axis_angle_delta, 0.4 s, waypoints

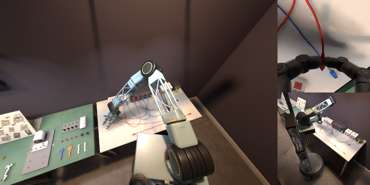R 413 518 965, 4 15 -99, -82 57 6, 3, tips 0 -16 156, 30 127 155, 0 10 158, -30 126 156. Base. Head 6 53. Camera 14 211 1993, 60 6 -80, 10 -100 0

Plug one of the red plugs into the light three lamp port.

position: 7.6 4.5 -1.4; rotation: 0.04 0.02 -1.00 22.7; gripper: 0.0; thumb: 0.0 1.4 -0.8; index: 0.0 0.0 0.0; middle: 0.0 -2.3 -1.7; ring: 0.0 0.0 0.0
base: 0.0 0.0 0.0
